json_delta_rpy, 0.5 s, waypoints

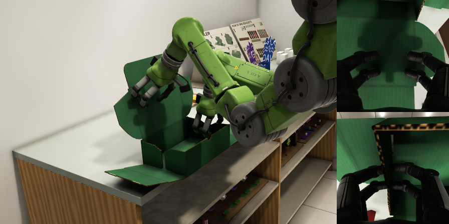R 561 -97 828, 23 -5 -97, -4 100 -7, 0, tips 17 -9 129, 18 4 130, -18 2 128, -18 -13 129. L 640 83 986, 61 4 -79, -7 100 0, 46, tips 18 31 131, 18 -31 131, -18 -31 130, -18 31 131. Base. Camera -118 853 1297, 63 -71 -31, -76 -64 -7

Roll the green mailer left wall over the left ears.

{"right": {"position": {"x": -1.0, "y": -0.6, "z": -4.5}, "rotation": {"roll": -0.4, "pitch": 0.3, "yaw": -0.1}, "thumb": {"thumb_x": 3.0, "thumb_y": 19.0, "thumb_z": -17.0}, "index": {"index_x": -2.5, "index_y": -26.0, "index_z": -22.0}, "middle": {"middle_x": -3.0, "middle_y": -21.0, "middle_z": -16.5}, "ring": {"ring_x": -3.0, "ring_y": 26.0, "ring_z": -19.0}}, "left": {"position": {"x": 32.0, "y": 1.5, "z": -10.4}, "rotation": {"roll": 0.0, "pitch": 0.1, "yaw": -1.0}, "index": {"index_x": 0.0, "index_y": 0.2, "index_z": -0.1}, "middle": {"middle_x": 0.0, "middle_y": 0.1, "middle_z": 0.5}, "ring": {"ring_x": 0.0, "ring_y": 0.2, "ring_z": 0.1}}}
